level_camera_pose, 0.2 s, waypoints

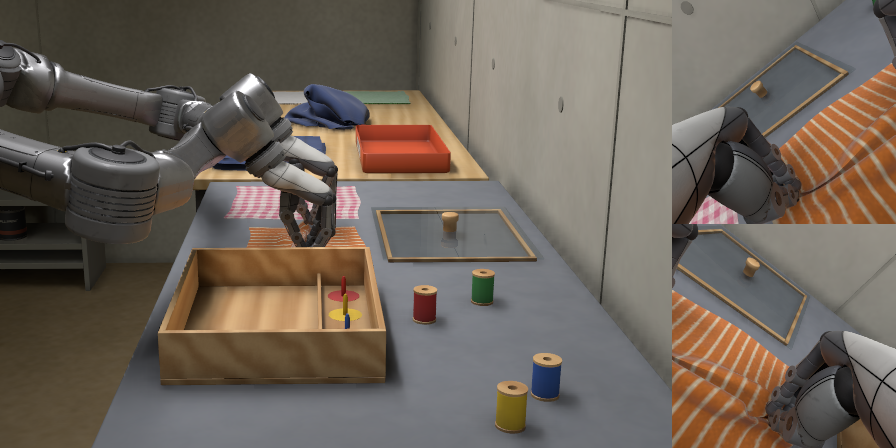R -42 448 1396, 1 100 0, 100 -1 0, 0, tips 17 41 133, 25 48 133, 6 51 135, -11 51 132. L -40 447 1570, 1 100 0, -100 1 0, 0, tips 17 -42 133, 24 -49 134, 6 -48 134, -11 -51 132. Base. Camera 480, 0 28 96, 100 0 0
R489612599501600500600499500000t500500500i500500500m500500500r500500500 L490612643501600500400501500000t500500500i500500500m500500500r500500500 B500500500

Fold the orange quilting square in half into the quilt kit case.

R489606599t501512495i497493497m500494497 L490606642501600500400501500000t500487496i498508497m500503498
